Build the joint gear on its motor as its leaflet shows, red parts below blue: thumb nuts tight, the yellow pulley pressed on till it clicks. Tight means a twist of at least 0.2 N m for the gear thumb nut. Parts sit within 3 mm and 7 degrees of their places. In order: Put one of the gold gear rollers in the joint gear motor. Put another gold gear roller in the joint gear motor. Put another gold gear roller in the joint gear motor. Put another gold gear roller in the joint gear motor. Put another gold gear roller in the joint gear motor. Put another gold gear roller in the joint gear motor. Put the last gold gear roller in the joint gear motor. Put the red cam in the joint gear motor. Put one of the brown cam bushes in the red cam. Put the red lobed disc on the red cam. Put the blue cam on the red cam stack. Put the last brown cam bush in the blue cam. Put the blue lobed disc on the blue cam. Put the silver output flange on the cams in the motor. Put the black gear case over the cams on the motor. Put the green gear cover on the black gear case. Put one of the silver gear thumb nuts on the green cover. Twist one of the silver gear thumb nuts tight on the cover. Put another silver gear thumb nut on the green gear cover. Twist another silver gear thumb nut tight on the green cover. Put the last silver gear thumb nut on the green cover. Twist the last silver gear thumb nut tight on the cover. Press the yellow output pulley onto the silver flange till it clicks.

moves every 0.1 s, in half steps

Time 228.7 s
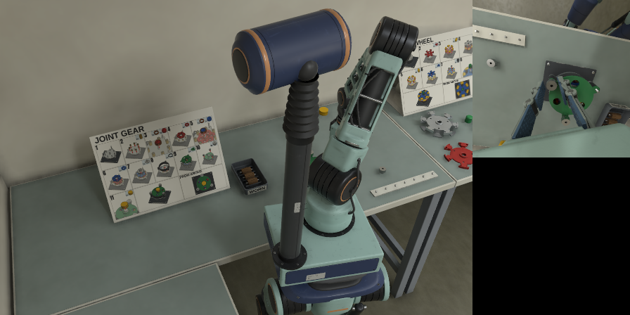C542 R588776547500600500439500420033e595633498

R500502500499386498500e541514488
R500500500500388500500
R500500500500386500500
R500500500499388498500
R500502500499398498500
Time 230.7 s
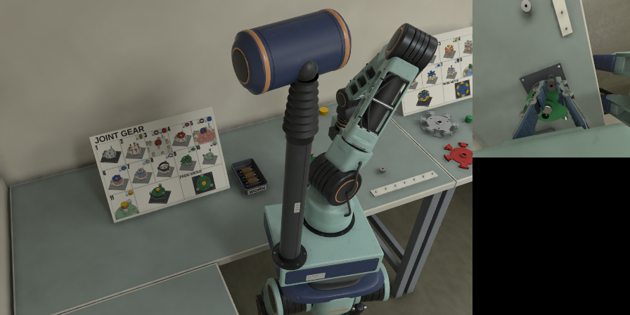C542 R588776547500600500517500401024e603636496

R500500500501616502500
R500500500501614502500
R500500500500614500500
R500498500500614500500e465490510
R500498500500614500500
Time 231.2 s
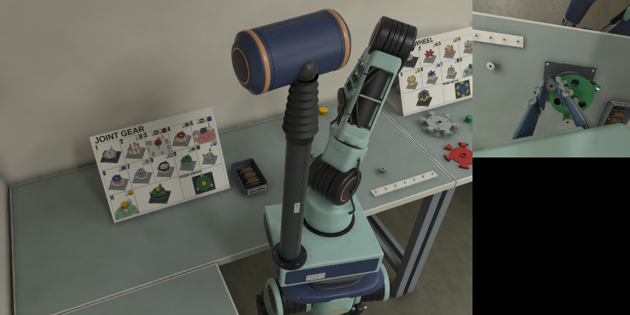C542 R588776547500600500421500439024e592632499

R501498502500614500500
R501498502500614500500
R501498502500616500500
R501498502500614500500
R501498502502612499500
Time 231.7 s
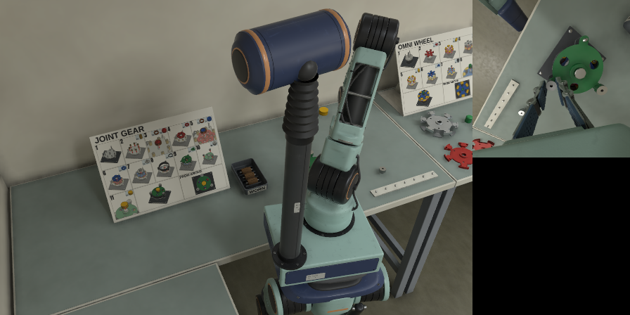C542 R588776547500600499409500541024e583631502

R501498502502614499500e475496504
R501498502502614499500
R503498500501616502500
R503498500501612502500
R503498500502612499500
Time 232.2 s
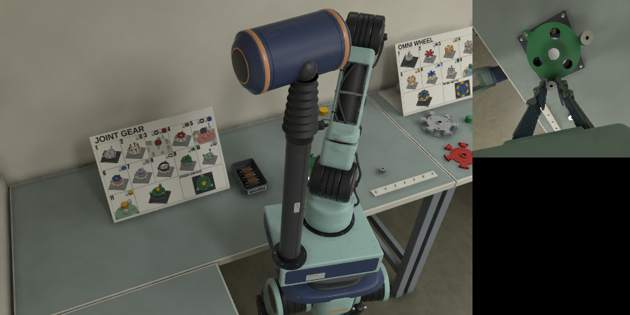C542 R588776547499600500492500600024e577630504

R503498500502614499500
R502498499500614500500
R502498499500616500500
R502498499499612498500
R502498499500602500500
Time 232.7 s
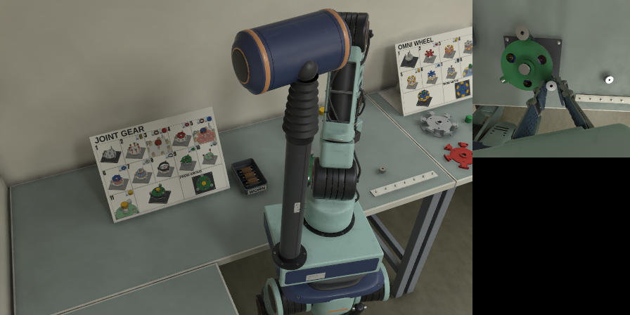C542 R588776547500600500583500555024e568630506

R500498497500586500500e482500503
R500498497500552500500
hold
hold
hold
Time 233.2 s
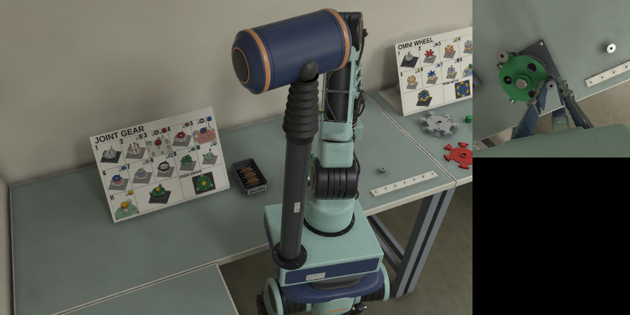C542 R588776547500600501599500516024e566631507

R500498497498500501514
R500498497498500501509
R500498500499498498500
hold
R498500501500480500500
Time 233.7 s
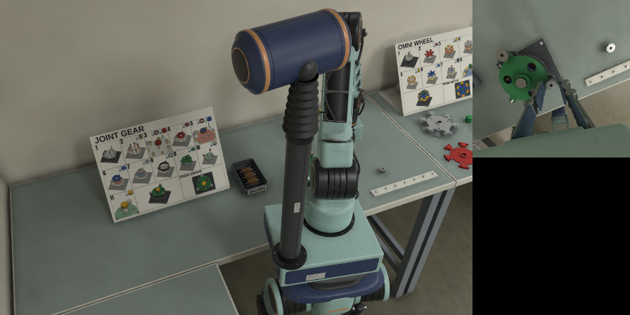C542 R588776547500600500598500518033e565631507

R500502500500446500500
R500502500500416500500
R500500500500398500500
R500500500500388500500
R500500500500386500500
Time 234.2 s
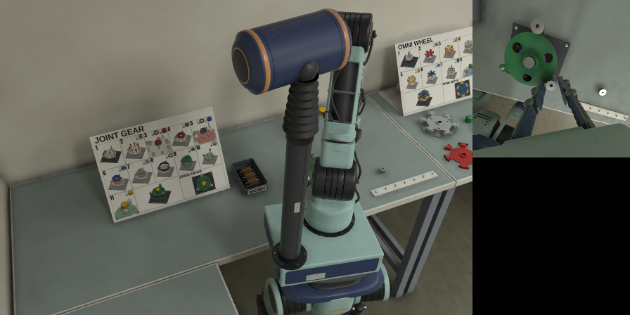C542 R588776547500600500549500587033e571630506

R500500500500386500500
R500500500500388500500e533500490
R500500500499386498500
R500500500499386498500
R500500500500388500500
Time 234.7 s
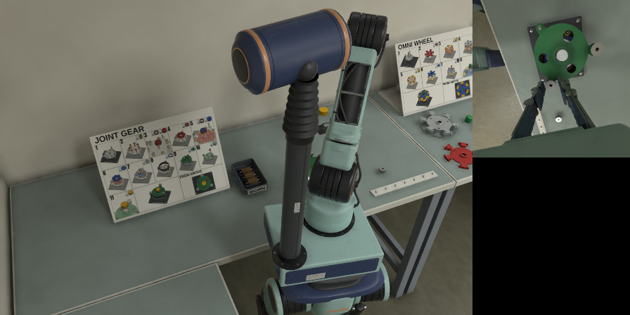C542 R588776547500600500447500585033e578630503

R502500499500386500500
R502500499500384500500
R500500500499386498500e535506490
R500500500499388498500
R501500502500388500500
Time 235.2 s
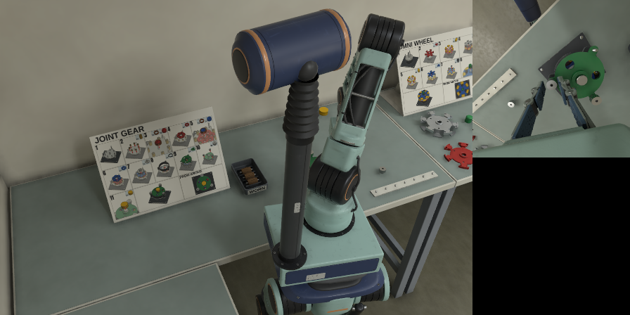C542 R588776547500600500400500493033e587631501

R500500500498386501500
R500502500499386498500
R500502500499386498500
R500500500500386500500
R500500500500386500500e545514486
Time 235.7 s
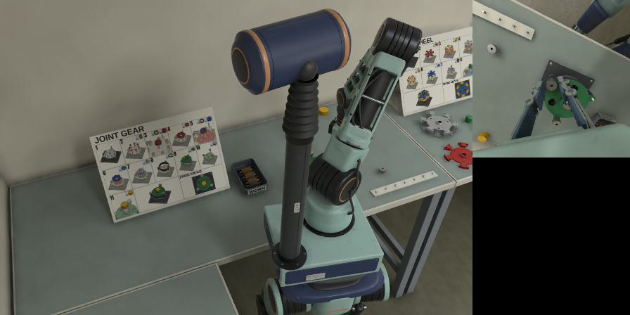C542 R588776547500600500458500409033e596633498

R500500500500388500500
R500500500499386498500
R500500500499388498500
R500500500500392500500
R500500500500404500500
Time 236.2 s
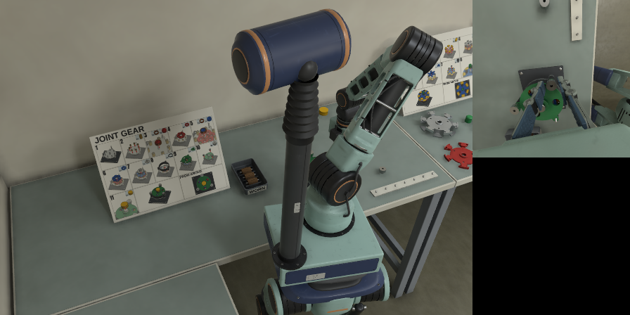C542 R588776547500600500557500418033e607638495

R500500500500432500500
R500502500500468500500
hold
hold
hold
R500500500500500500478
